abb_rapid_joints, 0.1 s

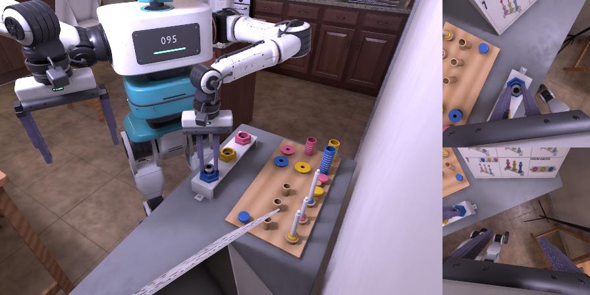R joints -27 127 40 111 -57 85 -139, 393 -299 247, 0 0 -100, 0 -100 0, 128. L joints 96 14 -98 101 90 -80 62, 417 -5 89, 7 -4 -100, -41 -91 0, 29. Torso joints 380. Base. Camera 960 -245 626, -69 36 -62, 46 89 0
T_ROB_R: MoveAbsJ [-27.2,127.1,40.0,110.9,-57.3,84.7,-139.5], vmax, fine, tool0;
T_ROB_R: g_MoveTo 128.0;
T_ROB_L: MoveAbsJ [96.0,14.5,-97.9,100.5,90.5,-80.3,61.5], vmax, fine, tool0;
T_ROB_L: g_MoveTo 28.5;
Set_torso [379.9];
Set_base [0.0,0.0,0.0];

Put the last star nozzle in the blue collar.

T_ROB_L: MoveAbsJ [95.3,14.5,-98.4,100.6,89.6,-79.8,61.7], vmax, fine, tool0;
T_ROB_L: g_MoveTo 0.0;
Set_base [-0.1,0.0,0.0];
